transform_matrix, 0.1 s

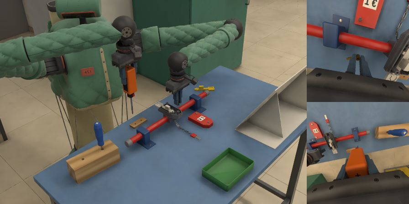R 610 2 289, -1 0 -100, 30 -95 -1, 42. L 537 263 52, 0 0 -100, 30 -95 -1, 12. Base. Camera 1709 -428 959, -75 36 -56, 46 89 -5
right matrix: 0.954 0.299 -0.009 0.610 0.299 -0.954 0.005 0.002 -0.007 -0.007 -1.000 0.289; gripper: 0.042
left matrix: 0.955 0.297 -0.005 0.537 0.297 -0.955 0.004 0.263 -0.003 -0.006 -1.000 0.052; gripper: 0.012
base: 0.000 0.000 0.000

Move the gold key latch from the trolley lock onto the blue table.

right matrix: 0.954 0.299 -0.008 0.609 0.299 -0.954 0.005 0.002 -0.006 -0.007 -1.000 0.291; gripper: 0.032
left matrix: 0.955 0.297 0.000 0.537 0.297 -0.955 0.004 0.263 0.001 -0.004 -1.000 0.029; gripper: 0.000
